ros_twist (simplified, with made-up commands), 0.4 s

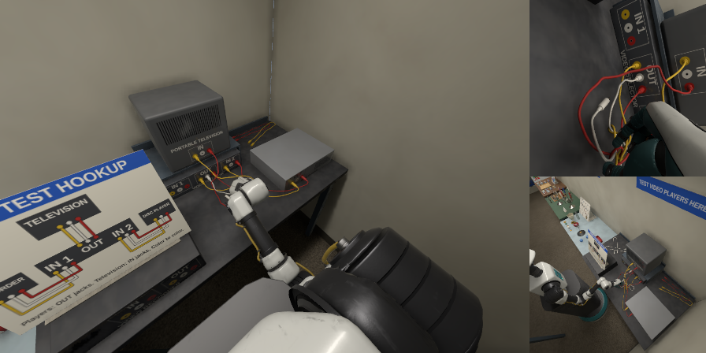R 485 -284 55, 21 -46 -87, 91 42 0, 10, tips 15 29 124, 15 65 125, 7 43 74, -10 41 66, -21 39 59. Base. Head -38 45. Camera 67 -53 668, 53 -43 -73, -62 -79 1

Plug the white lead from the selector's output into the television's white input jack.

twist: {linear: {x: -0.004, y: -0.010, z: -0.048}, angular: {x: 0.00, y: 0.00, z: 0.00}}
gripper: {position: 0.010}
thumb: {thumb_x: 0.000, thumb_y: 0.000, thumb_z: 0.000}
index: {index_x: 0.000, index_y: 0.000, index_z: 0.000}
middle: {middle_x: 0.000, middle_y: 0.000, middle_z: 0.000}
ring: {ring_x: 0.000, ring_y: 0.000, ring_z: 0.000}
little: {little_x: 0.000, little_y: 0.000, little_z: 0.000}
cmd_vel: {linear: {x: 0.000, y: 0.000}, angular: {z: 0.000}}
head: {pan: 0.00, tilt: 0.00}
